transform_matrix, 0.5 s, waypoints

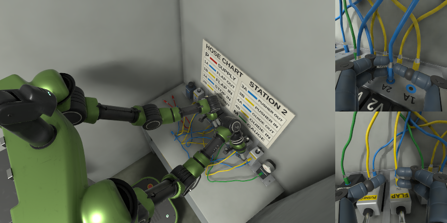R 648 -173 149, 4 0 -100, 0 100 0, 18, tips 0 -18 130, 12 16 131, -12 17 131. L 688 32 86, 4 -42 -91, 6 91 -42, 5, tips 0 11 127, 12 -10 130, -12 -11 130. Base. Camera 212 -380 1277, 22 48 -85, 83 -54 -10
right matrix: -0.999 0.000 0.035 0.648 0.000 1.000 0.001 -0.173 -0.035 0.001 -0.999 0.149; gripper: 0.018; thumb: 0.000 -0.018 0.130; index: 0.012 0.016 0.131; middle: -0.012 0.017 0.131
left matrix: -0.997 0.065 0.038 0.688 0.043 0.905 -0.423 0.032 -0.062 -0.420 -0.905 0.086; gripper: 0.005; thumb: 0.000 0.011 0.127; index: 0.012 -0.010 0.130; middle: -0.012 -0.011 0.130
base: 0.000 0.000 0.000

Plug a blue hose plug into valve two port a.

right matrix: -0.999 0.000 0.035 0.648 0.000 1.000 0.000 -0.173 -0.035 0.000 -0.999 0.149; gripper: 0.017; thumb: 0.000 -0.019 0.130; index: 0.012 0.017 0.131; middle: -0.012 0.016 0.130
left matrix: -0.997 0.065 0.037 0.695 0.043 0.905 -0.423 0.033 -0.061 -0.420 -0.905 0.087; gripper: 0.000; thumb: 0.000 -0.004 0.117; index: 0.012 0.002 0.123; middle: -0.012 0.002 0.122
